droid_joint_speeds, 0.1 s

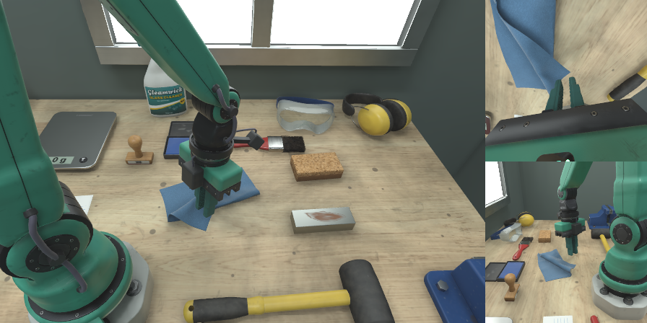R joints 5 5 145 40 -1, 219 -20 62, -16 1 -99, -7 -100 0, 14. Camera 13 -289 514, 53 47 -70, 68 -74 3

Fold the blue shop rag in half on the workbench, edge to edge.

[0.00, 0.33, 0.06, -0.29, -0.06, 0.74]
